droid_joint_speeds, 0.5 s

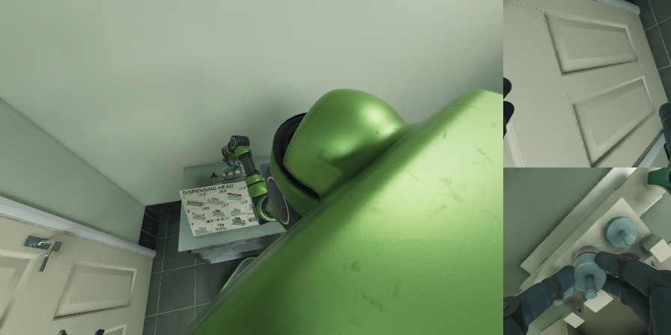R joints 32 12 87 28 -72 132, 530 -451 169, -3 0 -100, -97 -23 3, 16, tips 0 -16 144, 12 15 146, -12 17 146. L joints 36 -13 114 2 -96 -20, 427 421 184, 68 18 -71, -68 -18 -71, 126, tips 0 75 145, 12 -74 147, -12 -74 147. Torso joints 817. Base. Head -52 55. Camera 77 -58 992, 35 -45 -82, -79 -61 0

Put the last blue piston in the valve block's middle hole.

[0.00, 0.00, 0.00, 0.00, 0.00, 0.00, 0.85, 0.000, -0.020, 0.006, 0.000, 0.016, 0.004, 0.000, 0.022, 0.005, 0.00, 0.00, 0.00, 0.00, 0.00, 0.00, 0.00, 0.000, 0.000, 0.000, 0.000, 0.000, 0.000, 0.000, 0.000, 0.000, 0.000, 0.000, 0.000, 0.000, 0.00, 0.00]
